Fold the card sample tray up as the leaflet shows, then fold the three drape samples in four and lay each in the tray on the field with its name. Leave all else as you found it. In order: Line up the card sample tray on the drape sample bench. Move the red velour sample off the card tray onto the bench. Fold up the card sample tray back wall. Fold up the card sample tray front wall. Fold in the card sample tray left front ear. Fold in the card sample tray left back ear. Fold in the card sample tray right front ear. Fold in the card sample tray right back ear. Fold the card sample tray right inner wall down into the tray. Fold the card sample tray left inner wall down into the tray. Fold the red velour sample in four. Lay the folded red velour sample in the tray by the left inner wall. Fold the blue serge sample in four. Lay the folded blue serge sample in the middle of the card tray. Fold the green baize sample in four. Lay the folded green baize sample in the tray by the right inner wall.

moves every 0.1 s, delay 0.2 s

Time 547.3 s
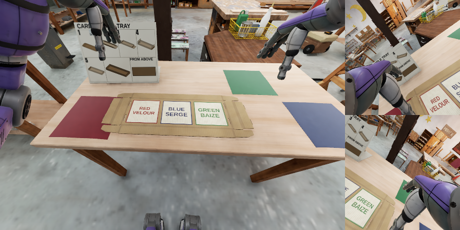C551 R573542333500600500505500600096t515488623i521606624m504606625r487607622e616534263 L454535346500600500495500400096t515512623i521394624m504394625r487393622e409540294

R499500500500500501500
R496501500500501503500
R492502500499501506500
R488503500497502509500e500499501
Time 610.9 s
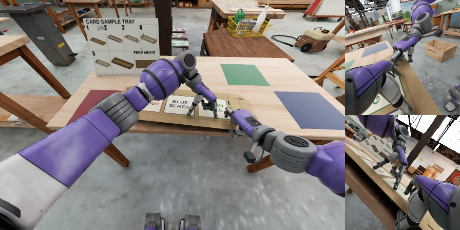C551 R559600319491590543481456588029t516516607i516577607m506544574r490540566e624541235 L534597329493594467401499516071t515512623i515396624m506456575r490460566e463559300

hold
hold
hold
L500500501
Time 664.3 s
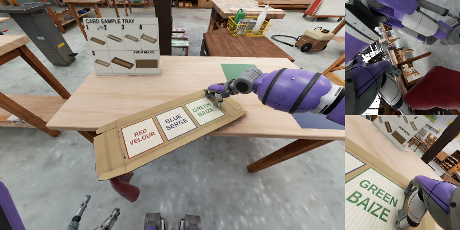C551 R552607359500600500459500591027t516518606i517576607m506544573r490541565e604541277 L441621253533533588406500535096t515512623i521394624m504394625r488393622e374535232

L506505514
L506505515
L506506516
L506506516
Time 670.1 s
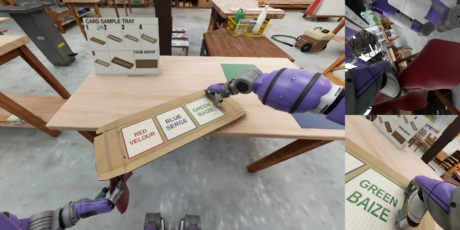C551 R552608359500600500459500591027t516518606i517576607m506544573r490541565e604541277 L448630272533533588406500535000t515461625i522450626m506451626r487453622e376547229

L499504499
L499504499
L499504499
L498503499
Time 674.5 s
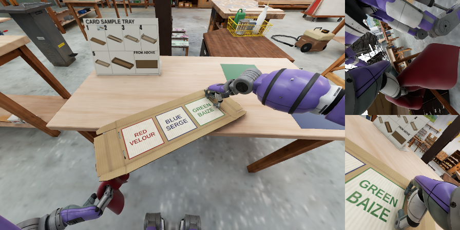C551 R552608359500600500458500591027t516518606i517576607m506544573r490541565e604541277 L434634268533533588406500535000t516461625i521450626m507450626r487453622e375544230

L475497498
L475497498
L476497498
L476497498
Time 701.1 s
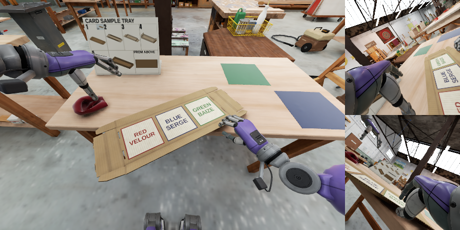C551 R551597312469573561468431565022t515528624i521565625m504566625r488566622e625539231 L447556329521594527442534426093t515508624i521401626m504398626r487398622e375529243

R496505510
R496504508
R497503504
hold
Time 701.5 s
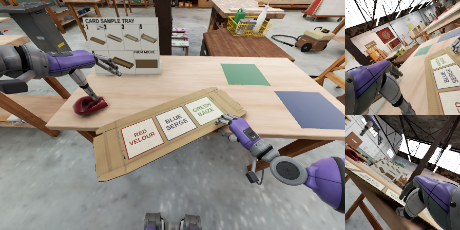C551 R549600316470573561467432565022t515528624i521565625m504566625r488566622e624542235 L447556329521594527442534426093t515508624i521401626m504398626r487398622e375529243

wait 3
Rt500499501
R500500499
hold
hold
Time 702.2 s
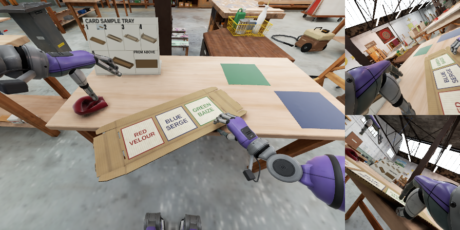C551 R549600316470573561467432566021t515529624i521565625m504566625r488566622e624542236 L447556329521594527442534426093t515508624i521401626m504398626r487398622e375529243

hold
Rt500505500i500497500m500496500r500495500
Ri500496500m500495500
Rt500506500i500496500m500495500r500494500
Rt500505500i500496500m500495500r500494500
Rt500505500i500496500m500495500r500495500
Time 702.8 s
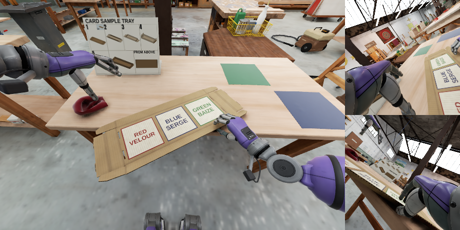C551 R549601316470573561467432566014t515533625i521562625m504562625r488561622e624542236 L447556329521594527442534426093t515508624i521401626m504398626r487398622e375529243

Rt500506500i500496500m500495500r500494500
Rt500506499i500495500m500495500r500494500
Rt500505499i500495500m500495500
Rt500502499i500495500m500499500r500499499
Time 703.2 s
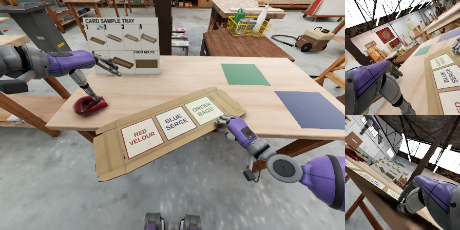C551 R549601316470573561467432566004t515538625i521558625m504556625r488555622e624542236 L447556329521594527442534426093t515508624i521401626m504398626r487398622e375529243

R500500499t500505499m500498499r500498499
R500501499t502518493i499493497m500495497r500497499
Rt503530487i499487494m500492496r500496498
Rt504535482i499484491m501490495r501495498
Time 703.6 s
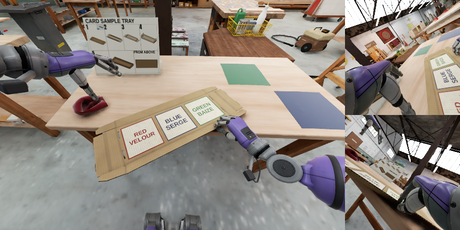C551 R549601316470573561467432566001t515538625i521553626m504554626r487553622e624542236 L447556329521594527442534426093t515508624i521401626m504398626r487398622e375529243

Rt504533483i499484492
Rt504533483
hold
Rt503534483
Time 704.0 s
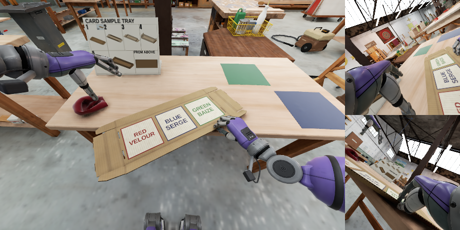C551 R549601316470573561467432565000t516540625i525552624m505553625r488552622e624542236 L447556329521594527442534426093t515508624i521401626m504398626r487398622e375529243

R501500501500501500500
R504500502500504500500
R507500504500506500500
R509500504500506500500
R509500504500506500500
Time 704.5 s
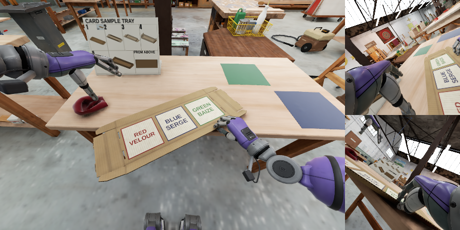C551 R549601316471573562469432566000t516540625i526551624m505553625r488552622e624543236 L447556329521594527442534426093t515508624i521401626m504398626r487398622e375529243

R509500503499507500500i493485492r501494497
R508499503499507500500
R506499503500507500500
R504499502500507500500
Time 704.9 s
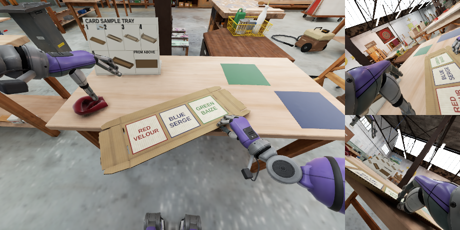C551 R553601318477573564476432569000t516540625i527551624m505553625r488553622e624543236 L447556329521594527442534426093t515508624i521401626m504398626r487398622e375529243

R503500501500507500500
R503500501500507500500t505535482i493484492
R503501501500507500500
R502500501499507500500
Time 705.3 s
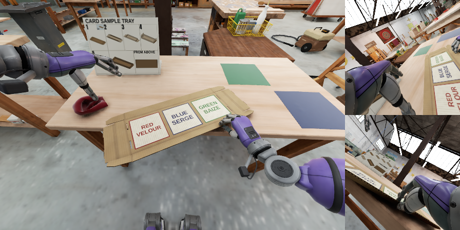C551 R556600319483573567483431571000t516539625i526550624m505553625r488553622e623544237 L447556329521594527442534426093t515508624i521401626m504398626r487398622e375529243

R502500501499507500500i499486493
R502500501500506500500
R502501500500504500500
hold
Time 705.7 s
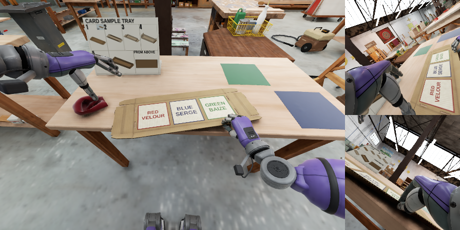C551 R557600319490573568489432572000t516540625i521552624m505553625r488552621e622546238 L447556329521594527442534426093t515508624i521401626m504398626r487398622e375529243

R500500500
hold
R500500500500501500500
R501500501500504500500
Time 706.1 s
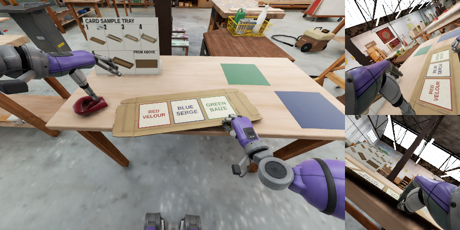C551 R557600320492573568491432572000t516540625i522552624m505553625r488552622e622546238 L447556329521594527442534426093t515508624i521401626m504398626r487398622e375529243

R502501501499506501500
R502501501499507501500
R503501501500507500500
R502500501500508500500
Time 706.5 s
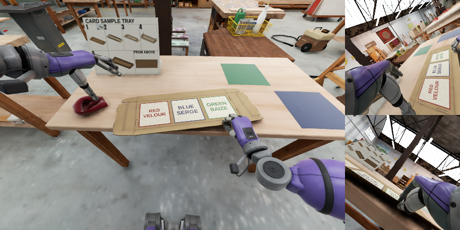C551 R558601320495573568495432573000t516540625i522552624m505553625r488552622e622548239 L447556329521594527442534426093t515508624i521401626m504398626r487398622e375529243

R502500501500508500500
R502501501500507500500
R502501501500506500500
hold
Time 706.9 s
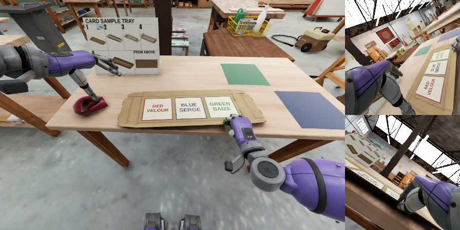C551 R559601320502573569502431573000t516540625i522552624m505553625r488552622e620551242 L447556329521594527442534426093t515508624i521401626m504398626r487398622e375529243

hold
Li501494498m500504500r500504500
Li501497499m500514500r500514502
Li501514503m499514500r498514502
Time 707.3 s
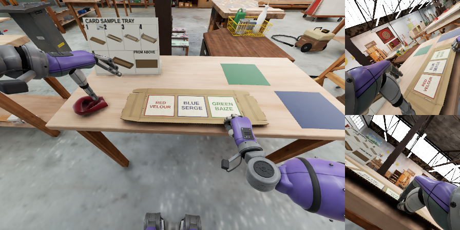C551 R559601320505573569505431572000t516540625i522552624m505553625r488552622e620552242 L447556329521594527442534426093t515508624i521400626m504399626r487399622e375529243

Li503514503m498511501r496514501
Li503514502m500513498r498514500
Li501514501m501513498r500514499
Li499514500m501513497r502513498
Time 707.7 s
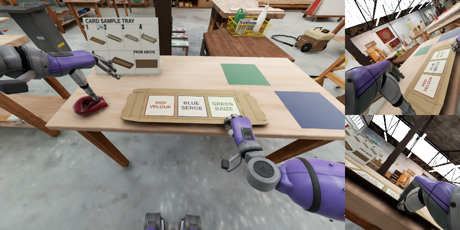C551 R559601320505573569505431572000t516540625i522552624m505553625r488552622e620552242 L447556329521594527442534426077t515508624i524416629m503416626r484418624e375529243

Li499514499m500513496r502513497
Li499514499m500512496r502513497
Li499514498m501512495r501512496
Li499509498m501511494r501512495
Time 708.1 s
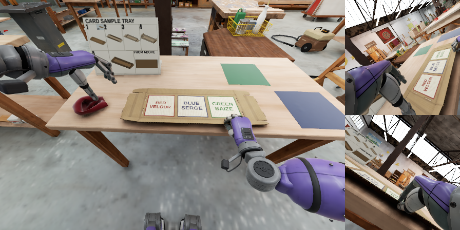C551 R559601320505573569505431572000t516540625i522552624m505553625r488552622e620552242 L447556329521594527442534426059t515508624i523434629m504434621r486435621e375529243

Li499503499m501511494r501512495
L502501502499499500500i500500499m500510494r502511494
L509507511497497501500i500503499m500509495r502511493e506522521
L518512521495494502500i500505498m500509495r502510493
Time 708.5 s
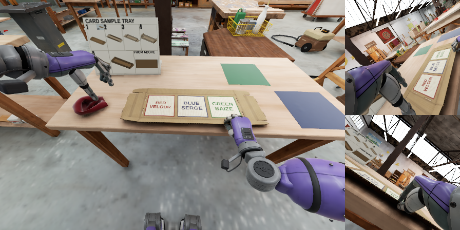C551 R559601320505573569505431572000t516540625i522552624m505553625r488552622e620552242 L448557330521594526442534426048t515508624i522443627m505448614r488451614e375530244

L524515527494492503500i499505498m501508496r501509492
L525515527493491503500i499503498m500508495r501506494
L525515528493491503500i499503498m500506496r501504495
L525514528494491503500i500503498r500502497
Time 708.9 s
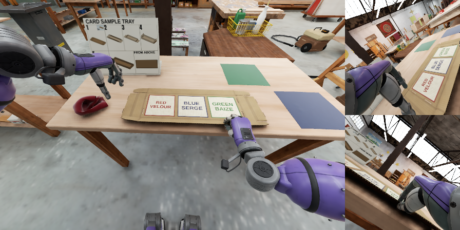C551 R559601320505573568505431573000t516540625i522552624m505553625r488552622e620553243 L456563339516597520449525418039t515508624i521449624m505459608r490463604e383547262

L525514527494491503500i500504497
L526514527493491503500i500504497
Rt504535482i498486494r500495498 L525515527493491503500i500504497
L525515527494492503500i500504497
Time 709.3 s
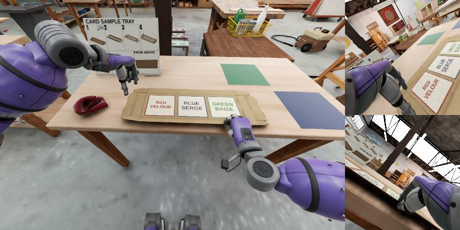C551 R559601320505573568505431573000t516540625i522552624m505553625r488552622e620553243 L466569350510599512459515410035t515508624i521454621m505463605r490464601e397554279

L523514527494492502500i499504497
L523514528494491502500i499503497
L523514528494491503500i500503497
L525515528494492503500i500502497
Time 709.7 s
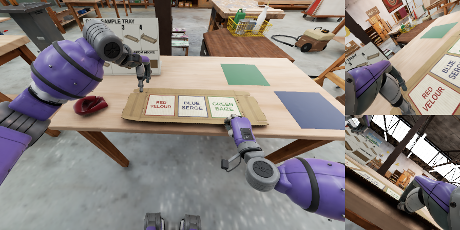C551 R559601320505573568505431573000t515540625i520552625m505553625r487552622e619553243 L476575361506600503470504405033t515508624i520458617m505463605r490464601e412556291

L524515527494492503500i500502497
L523515527494491502500i500502497
L523514527494491502500i500502497
L523514528494492502500i500502496
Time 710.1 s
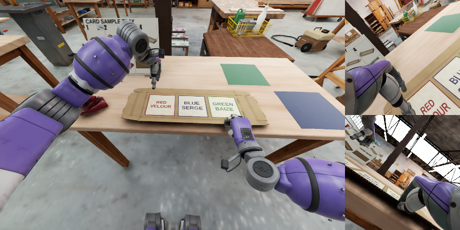C551 R559601320505573569505431572000t515540625i519552625m505553625r487552622e620553243 L485580371502600494480495402031t515508624i520461613m505463605r490464601e425554298

L524514529494492503500i500502496
L522514528494492503500i500502497
L513509517497495502500
hold
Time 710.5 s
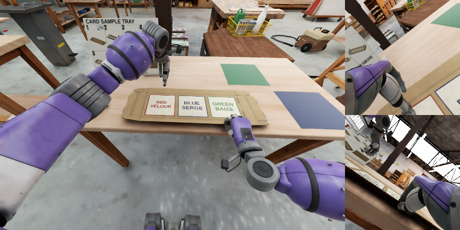C551 R559601320505573569505431572000t515540625i519552625m505553625r487552622e619553243 L495587383499599483494483402030t515508624i520464608m505463605r490464601e452546305

hold
L499500501
hold
hold
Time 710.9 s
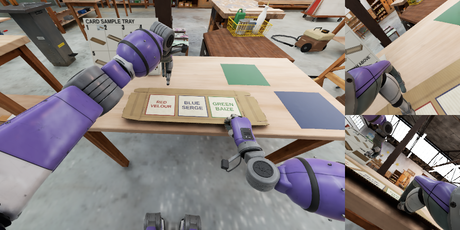C551 R560601320505573569505431572000t515540625i519552625m505553625r487552622e620553243 L496588384499598483496483402029t515508624i520465608m505463605r490464601e455545306

Lt499508497i500497504m500495506r499494507
hold
Rt504535482i500487494r501494497 Li500497504m500496506r499495506
Li500498503m500498504r499496504
Li500498503m500498504r500497504
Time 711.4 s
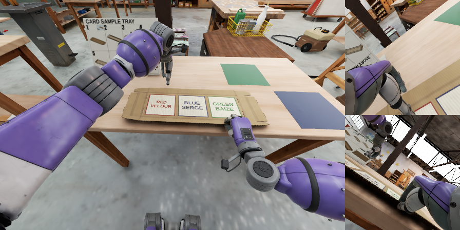C551 R559601320505573569505431572000t515540625i519552625m505553625r487552622e620553243 L496588384499598483496483402038t515514622i520462611m505459610r490460607e455545306

Li500498503m500498503r500497504
Lm500499502r500498503
Li500499501r500499502
hold
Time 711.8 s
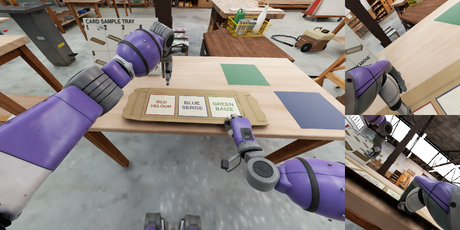C551 R559601320505573569505431572000t515540625i519553624m505553625r487552622e619553243 L496588384499598483496483402043t514516621i520460615m505456615r489456612e455545306

hold
L501505504497500500500
R501501499501501501500 L503511508495500500500
R501502499502501501500 L505512510494501500500
R500502499502500500500 L503508506496501500500e550465495
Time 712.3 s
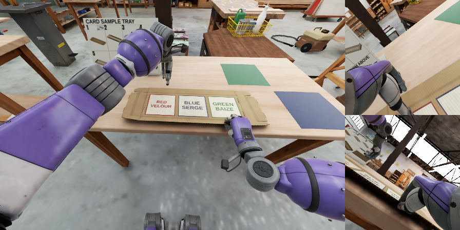C551 R560601320505572569505431572000t515540625i519553624m505553625r487552622e620553243 L497590386499598479496479402044t514516621i520459616m505456616r489455614e461541306

R500501500501500500500 L501503501e535474494
R500501500 L499502500
hold
hold
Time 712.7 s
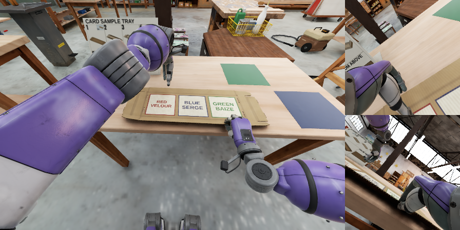C551 R559601320505571571505429570000t515541625i519553625m505553625r487552621e619553243 L497591387499597475495475403044t514516621i520459616m505456616r489455614e475531304

hold
L500500499
R499501500 L499500499 B501499500
R498501500 L499500499 B501499499
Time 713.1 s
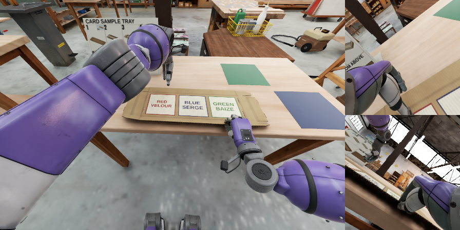C551 R559601320505571571505429570000t515541625i519553625m505553625r487552621e619553242 L497592387499597475495475403044t514516621i520459616m505456616r489455614e475531304

hold
Rt503534482r501495498 L499500500
hold
hold
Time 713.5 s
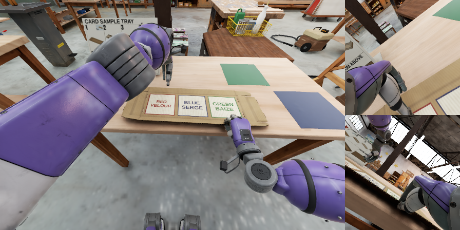C551 R559601320505571571505429570000t515541625i519553625m505553625r487552621e619554243 L497592387499597475495475403044t514516621i520459616m505456616r489455614e477529303

hold
R499500500500500500500
R497500499 B501498499
R494500498 B503496498
R491500498500499501500 B505494496
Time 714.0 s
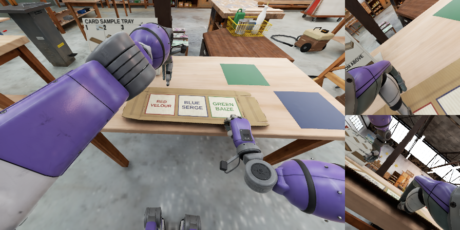C551 R559601320506571571504429570000t515541625i519553625m505553625r487552622e619554243 L497592387499597475495475403044t514516621i520459616m505456616r489455614e478529303

R489500497 B506492495
R487500496500499500500 B506490494
R484500495500499500500 B507489493
R483500495 B508488493
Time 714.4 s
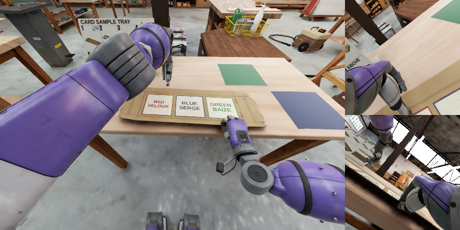C551 R554601319505570571503429570000t515541625i519553625m505553625r487552621e618557244 L497592387499597475495475403044t514516621i520459616m505456616r489455614e478529303

R482500495500499501500 B509488492
R481500494499498501500 B510487492
R480500493 B510487492
R482500494500498500500e491510509 B509487492
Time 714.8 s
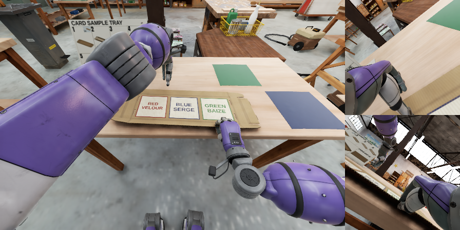C551 R546601316503571571502429571000t515541625i519553625m505553625r487552621e614562247 L497592387499597475495475403044t514516621i520459616m505456616r489455614e478529303

R482500494 B508487492
R484500495500499500500 B508489493
R486501495 B507490494
R488500496500499501500 B506492495
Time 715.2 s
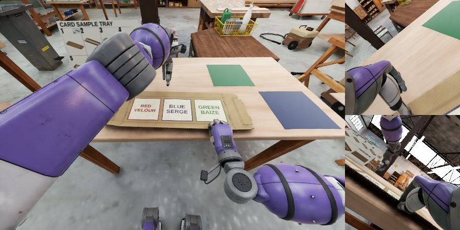C551 R539601314502570571500429570000t515541625i519553625m505553625r487552621e610566250 L497592387499597475495475403044t514516621i520459616m505456616r489455614e478529303

R490500496 B505493496
R494500497 B503495497
R496500499 B502497498
hold
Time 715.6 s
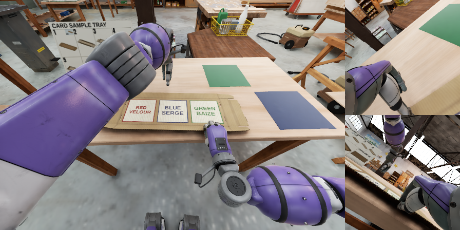C551 R535601313501570571500429570000t515541625i519553625m505553625r487552621e608569251 L497592387499597475495475403044t514516621i520459616m505456616r489455614e477529303

hold
R500500500
hold
hold
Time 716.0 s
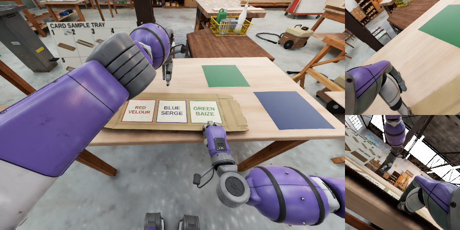C551 R534601312501570571500429570000t515541625i519553625m505553625r487552621e608569251 L497592387499597475495475403044t514516621i520459616m505456616r489455614e478529303

R500500500500500500500
L498500501
L495499502500500499500
L490499504499499499500
Rt503535481i501486494r501496499 L485498504498499498500e469516508
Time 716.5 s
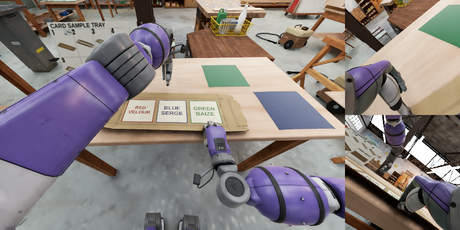C551 R534601312501570571500429570000t515541625i519553625m505553625r487552621e608569251 L496592387499597475495475403044t514516621i520459616m505456616r489455614e477529303

L480500502e464519507
L478500499498499499500e463517505
L477499495498499500500e462517503
L476504490497500501500e462518501
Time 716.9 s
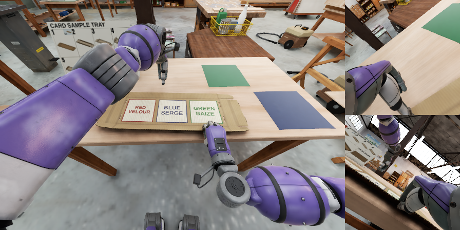C551 R534601313501570571500429570000t515541625i520553625m505553625r488552622e608569251 L489591388501596474495474404044t514516621i520459616m505456616r489455614e463536306

L478501490498500501500e465515499
L481503489497500501500e472512498
L486502490498500501500e479509498
L492501493
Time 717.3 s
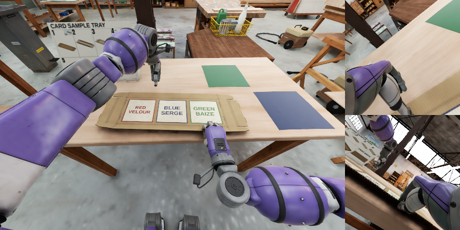C551 R534601312501570571500429570000t515541624i520553625m505553625r488552622e608569251 L479592384500595470496470405044t514516621i520459616m505456616r489455614e449542306

hold
L499501499499500500500
L500500500
hold
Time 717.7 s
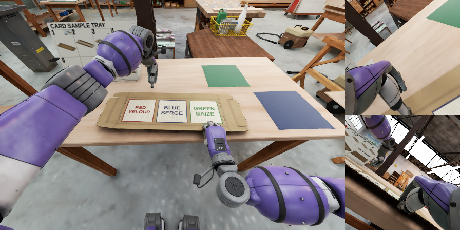C551 R534601312501570571500429570000t515541624i520553625m505553625r488552622e608570251 L477592382499595469496469405044t514516621i520459616m505456616r489455614e445544306

hold
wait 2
L499500499
hold
hold
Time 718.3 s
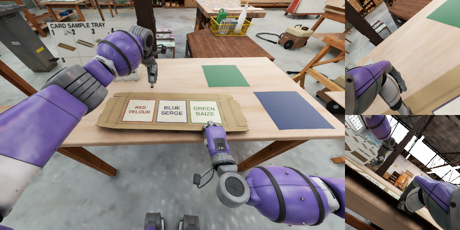C551 R534601312501570571500429570000t515541625i520553625m505553625r488552622e608570251 L477592382499595469496469405044t514516621i520459616m505456616r489455614e445544306

hold
R500501500501500500500 L499506500
R500501499503500500500 L498512500
R500502499504500501500 L497515499499500500500
R500502499504500501500 L497514499
